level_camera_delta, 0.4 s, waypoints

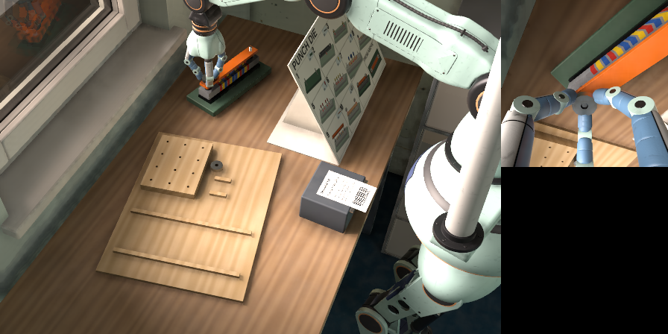R -97 1059 1228, 0 100 0, 94 0 -34, 23, tips 0 -19 146, 17 10 146, -17 10 146. Base. Camera 1149, 1 75 66, 100 -1 0

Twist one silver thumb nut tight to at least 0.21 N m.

R500499500500505500485t500510495i487492493m512490493 B500500500
